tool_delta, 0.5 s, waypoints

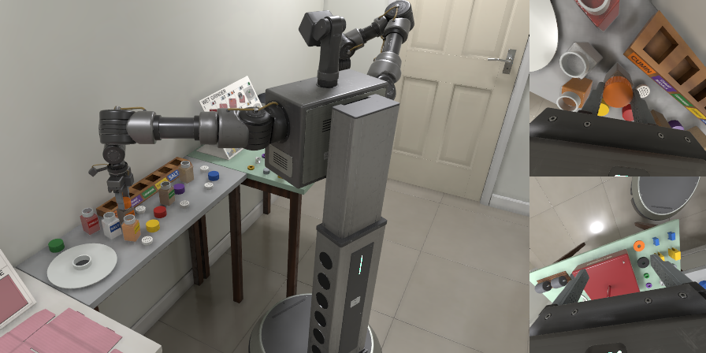R 302 734 1793, 0 100 0, -59 0 -81, 110. L -505 900 1344, 0 100 1, 8 -1 100, 45. Base. Camera 996, 0 51 86, 100 0 0

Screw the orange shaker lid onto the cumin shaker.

R499501500500500500500 L500498506500499627487 B500500500
